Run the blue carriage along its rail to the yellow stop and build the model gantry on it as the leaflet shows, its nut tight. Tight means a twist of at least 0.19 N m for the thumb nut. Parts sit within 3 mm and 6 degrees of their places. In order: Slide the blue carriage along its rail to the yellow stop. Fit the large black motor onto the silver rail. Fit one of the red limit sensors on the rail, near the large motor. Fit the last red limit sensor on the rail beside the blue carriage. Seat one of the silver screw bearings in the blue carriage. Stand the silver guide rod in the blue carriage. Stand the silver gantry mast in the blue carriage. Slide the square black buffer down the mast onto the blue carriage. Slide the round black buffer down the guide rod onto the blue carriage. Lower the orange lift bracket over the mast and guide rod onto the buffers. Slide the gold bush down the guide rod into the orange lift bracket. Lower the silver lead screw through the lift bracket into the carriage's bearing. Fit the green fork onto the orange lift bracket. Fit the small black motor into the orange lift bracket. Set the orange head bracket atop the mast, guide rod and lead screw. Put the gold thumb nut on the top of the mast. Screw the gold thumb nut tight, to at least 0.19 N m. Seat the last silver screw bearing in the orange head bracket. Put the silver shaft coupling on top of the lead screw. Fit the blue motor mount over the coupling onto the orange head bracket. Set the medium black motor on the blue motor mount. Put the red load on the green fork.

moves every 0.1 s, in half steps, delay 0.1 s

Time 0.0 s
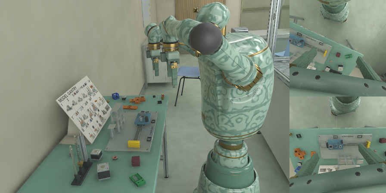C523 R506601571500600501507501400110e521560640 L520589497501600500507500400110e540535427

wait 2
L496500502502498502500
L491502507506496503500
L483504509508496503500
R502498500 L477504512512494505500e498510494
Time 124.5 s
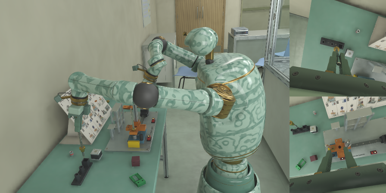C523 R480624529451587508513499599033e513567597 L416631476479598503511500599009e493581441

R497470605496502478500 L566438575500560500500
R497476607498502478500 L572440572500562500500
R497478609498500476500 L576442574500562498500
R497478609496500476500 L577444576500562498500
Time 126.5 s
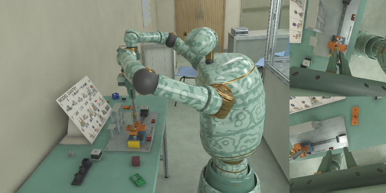C523 R473610601500600500514500599033e535569638 L473621532503598521599500486009e494572450

L502508500
L502506500
hold
hold
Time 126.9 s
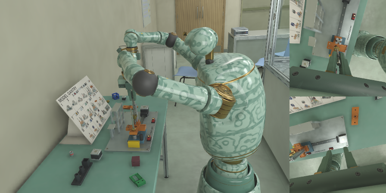C523 R473610601500600500514500599033e535569638 L473623532503598521599499486009e493573450

hold
L498504500502500498500
L496512500
L496522498502500498500
L498530498
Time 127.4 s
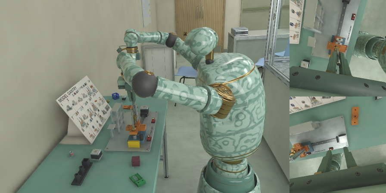C523 R473610601500600500514500599033e535569638 L473624532504598522599498486009e492575450

L500540500
L500542500e494514500
L502532500
L502520500
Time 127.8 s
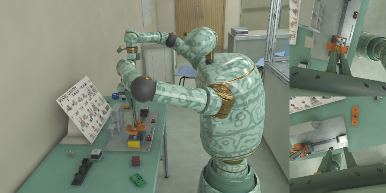C523 R473610601500600500514500599033e535569638 L472633532505597522599498486009e491579449

R502498500 L502516498
L502514498
L502512500
L502508500
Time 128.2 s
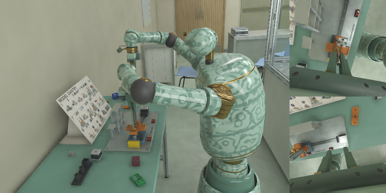C523 R473610601500600500514500599033e535569638 L472637531505597522599498486009e490581449

L502506500
hold
hold
L500508500500500498510
L500508500500500498509
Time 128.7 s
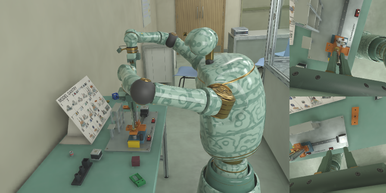C523 R473610601500600500514500599033e535569638 L472638531505597522599498486009e490581449

hold
hold
L504492498
L502484496
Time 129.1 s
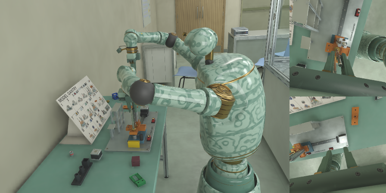C523 R473610601500600500514500599033e535569638 L472639532505597522599498486018e490581449

L500472494
L499458492
L499450486
L498450478498498500500
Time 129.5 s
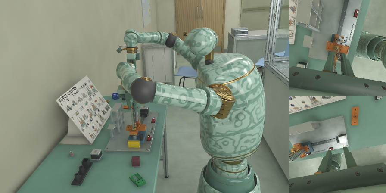C523 R473610601500600500514500599033e535569638 L472633530505597522599498486018e491579448

L501466464494494500500
L505494441492486501500
L507522419488480501540
L508542407486476501540
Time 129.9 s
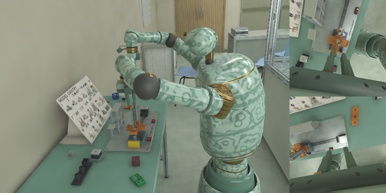C523 R473610601500600500514500599033e535569638 L472626522504598519600498492018e495575442

L510552403484474501540
L510558403484474499500
L510560403484476497500
L510562403484476497500
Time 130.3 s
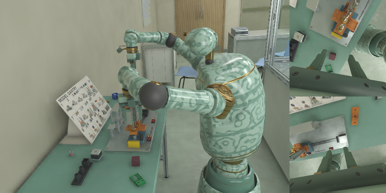C523 R473610601500600500514500599033e535569638 L473636503501600510600499509060e500578428

L510562405484474497500
L512564405484474495500
L512566407484476495500e529524457
L510566407486476495500e529524461
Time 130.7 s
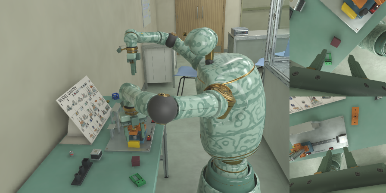C523 R473610601500600500514500599033e535569638 L475650482502600498596498528060e506585416

L511566411486476495500
L511566415485478493500
L510558425490482495500
L507550441492484497500
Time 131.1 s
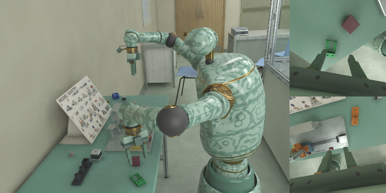C523 R473610601500600500514500599033e535569638 L478666459509599487588498547060e513591408

L505536459494488497500e511526487
L504520478496494498500e505520494
L503510490
L502504496498500500500
